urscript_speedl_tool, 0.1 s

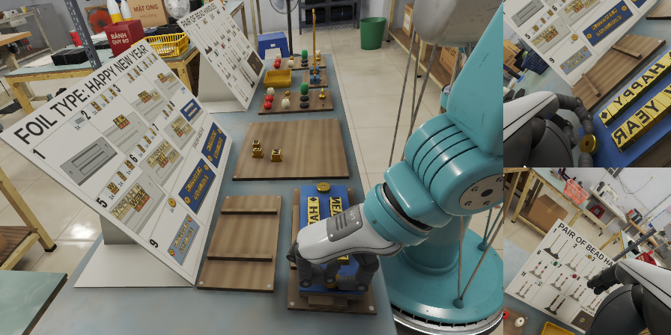R 79 60 954, 0 100 0, -92 0 38, 96, tips 15 -12 123, 21 106 124, 4 106 125. L 55 364 248, 0 100 0, 99 0 -12, 6, tips 9 -32 106, 27 -61 108, 6 -44 71. Base. Camera 379, -7 56 82, 99 13 0

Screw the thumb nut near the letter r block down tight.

speedl(in_tool([0.000, 0.000, 0.000, 0.00, 0.00, 0.00]), a=5) # right
rq_move(0) # right
set_thumb([0.000, 0.000, 0.000]) # right
set_index([0.000, 0.000, 0.000]) # right
set_middle([0.000, 0.000, 0.000]) # right
speedl(in_tool([0.000, 0.000, 0.000, 0.00, 0.00, 0.00]), a=5) # left
rq_move(245) # left
set_thumb([-0.024, 0.035, 0.009]) # left
set_index([0.019, -0.033, 0.009]) # left
set_middle([0.000, 0.000, 0.000]) # left
set_base([0.000, 0.000, 0.00])
